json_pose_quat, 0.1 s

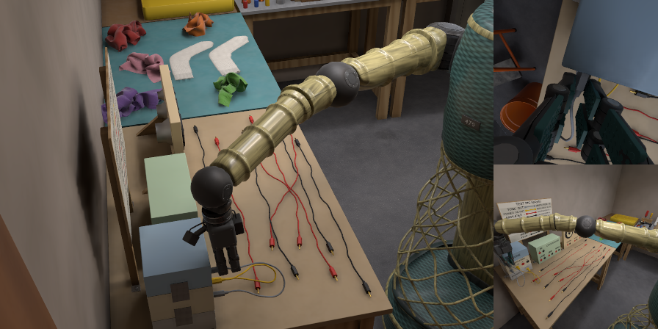R 1025 -33 190, -9 3 -100, -40 -92 1, 13. Base. Camera 1555 803 1193, -47 -66 -59, -80 60 -3
{"arm": {"position": [1.025, -0.033, 0.190], "rotation": [0.006, -0.977, 0.206, 0.048], "gripper": 0.013}, "base": [0.000, 0.000, 0.000]}

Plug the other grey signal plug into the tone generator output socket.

{"arm": {"position": [1.033, -0.036, 0.191], "rotation": [0.005, -0.978, 0.203, 0.038], "gripper": 0.000}}
